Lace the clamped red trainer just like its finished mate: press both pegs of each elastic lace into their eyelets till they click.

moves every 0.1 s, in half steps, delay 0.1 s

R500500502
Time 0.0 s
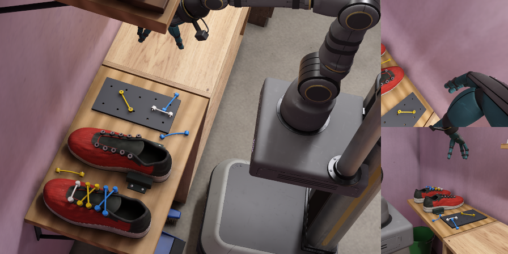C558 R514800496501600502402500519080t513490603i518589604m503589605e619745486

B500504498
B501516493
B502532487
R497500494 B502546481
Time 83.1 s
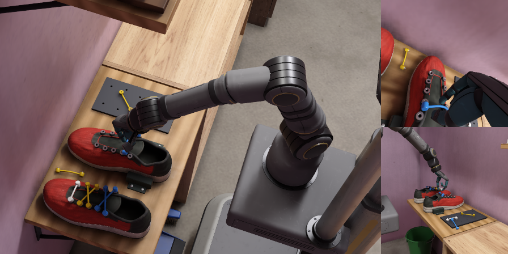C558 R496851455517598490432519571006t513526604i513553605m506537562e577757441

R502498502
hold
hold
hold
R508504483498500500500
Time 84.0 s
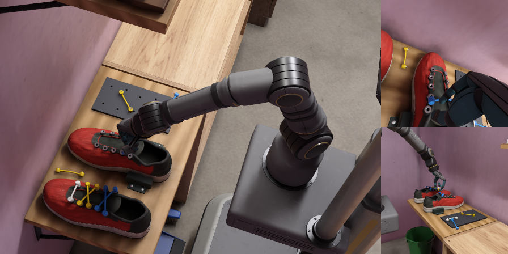C558 R499851451514598485441521578006t513526604i513553605m506537562e579756440

R501516494
R492508501504500502500
R488500503508500505500
R486496503509500507500
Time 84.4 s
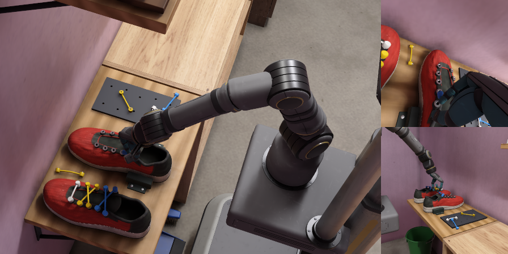C558 R500854448514598485441520578006t513526604i513553605m506537562e578757438

R486494505509500509500
R486496505509500509500
R486498505509500509500
R486502505509500507500i500502501
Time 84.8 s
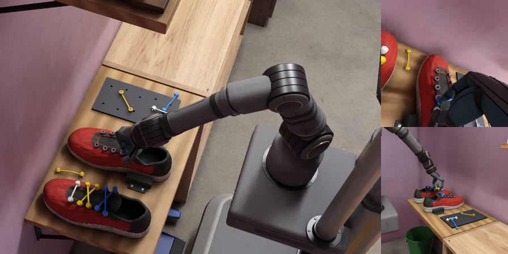C558 R497853449510599490440513579006t513526604i513552605m506537562e578757437

R489504505508500505500
R494506503
R500506502502500502500i499504501
R500502502i499505501
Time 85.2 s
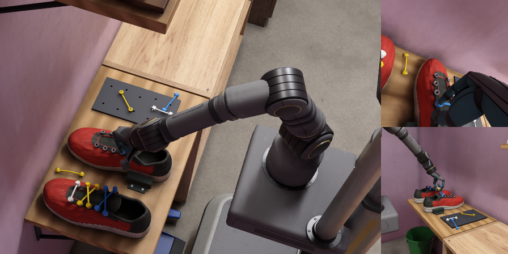C558 R495853449506600495439508579005t513526604i514550605m506537562e577758435

R500496502i498506501
R498492502i498507501
R498492500i499507501
R500500500i499505501
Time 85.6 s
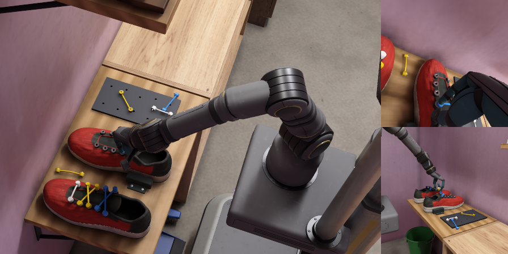C558 R495853449506600495439507579006t513526604i513553605m506537562e577758435

R502506502i500502500
R504510504i500498500
R504514504i500497500
R501514506i500498500
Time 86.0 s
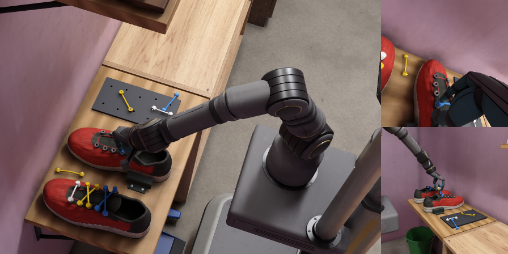C558 R495853449505600495439507579007t513526604i513555605m506537562e577758435

hold
R499508508i499504501
R499508508
R501510506i499507502
